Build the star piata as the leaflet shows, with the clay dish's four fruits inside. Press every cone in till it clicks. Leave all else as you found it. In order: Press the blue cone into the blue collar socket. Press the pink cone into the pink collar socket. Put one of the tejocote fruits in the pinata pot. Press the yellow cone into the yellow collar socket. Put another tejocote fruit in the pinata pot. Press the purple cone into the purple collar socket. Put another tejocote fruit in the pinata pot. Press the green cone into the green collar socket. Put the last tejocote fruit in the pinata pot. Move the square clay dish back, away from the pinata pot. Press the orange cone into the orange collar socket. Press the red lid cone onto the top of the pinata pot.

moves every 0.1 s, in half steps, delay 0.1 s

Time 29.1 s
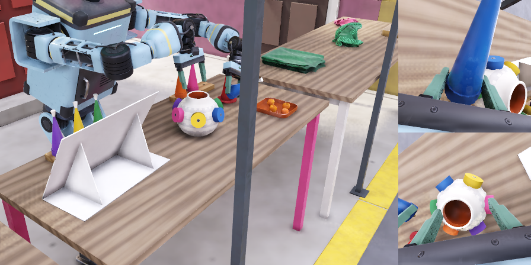C527 R498638622527596490424515437084e433600571 L540663649489583445430454445056e499610741

R479464432487484470500 L504530415528486508500
R479462432487484470500 L502526418527486507500
R478460431487484470500 L497524419527486504500
R478458434487484470500 L492524425525486502500
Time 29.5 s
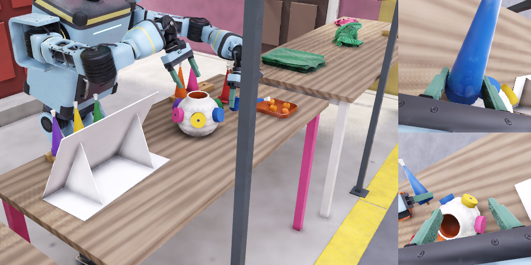C527 R494630608549586486437524426084e421598555 L540669631488592462439463430056e500609713

R476456435488484469500 L489518434523486503500
R475458434490484470500 L489514445520486503500
R471462435488484472500 L491510461514490500500
R468466435488484472500 L493508476510494498500
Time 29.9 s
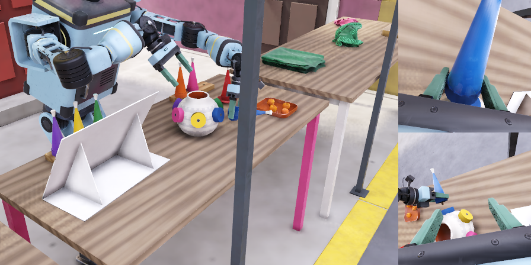C527 R488621593569571486452529417084e404597541 L538672619489596475447473420056e494609691

R461474437490484473500 L498504490
R454482438491484475500
R450492440490486476500
R445496441493486476500
